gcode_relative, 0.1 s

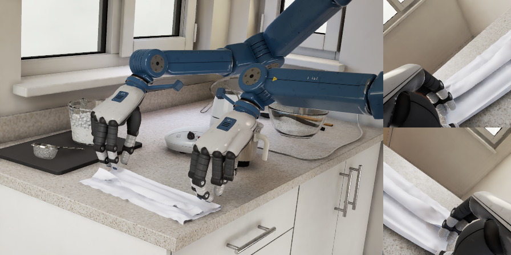R 495 -705 42, -1 0 -100, 100 -3 -1, 23, tips 21 44 177, 33 89 178, 9 89 178, -14 57 94, -30 56 84. L 511 -398 43, -4 0 -100, -99 13 4, 24, tips 21 -44 177, 34 -89 178, 9 -89 178, -14 -57 94, -30 -56 85. Camera 1674 309 532, -81 -54 -24, -57 82 8

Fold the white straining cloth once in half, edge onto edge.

T1 G91 G1 X0.2 Y0.1 Z-4.7 A0.0 B0.0 C0.0 S23.9
T2 G91 G1 X0.1 Y-0.6 Z-5.3 A-0.1 B-0.4 C0.2 S23.8
